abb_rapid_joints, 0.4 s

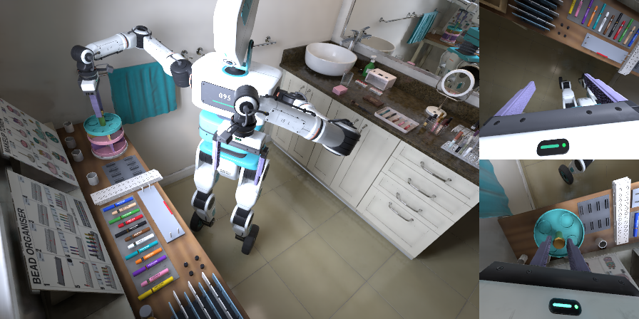R joints 70 117 -68 110 -80 90 -132, 235 -569 222, 0 1 -100, 79 61 1, 40. L joints 109 40 -79 103 111 -108 68, 407 168 354, 0 0 -100, 0 -100 0, 128. Torso joints 400. Base. Camera 969 349 961, -70 -22 -68, -39 92 10
T_ROB_R: MoveAbsJ [69.9,116.7,-67.9,110.3,-79.9,90.5,-132.0], vmax, fine, tool0;
T_ROB_R: g_MoveTo 39.8;
T_ROB_L: MoveAbsJ [109.4,39.8,-79.4,103.3,110.8,-108.3,68.4], vmax, fine, tool0;
T_ROB_L: g_MoveTo 128.0;
Set_torso [399.9];
Set_base [0.0,0.0,0.0];

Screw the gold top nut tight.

T_ROB_R: MoveAbsJ [69.7,116.6,-67.7,110.6,-80.3,90.6,-138.3], vmax, fine, tool0;
T_ROB_R: g_MoveTo 0.0;
Set_base [0.2,0.1,0.0];
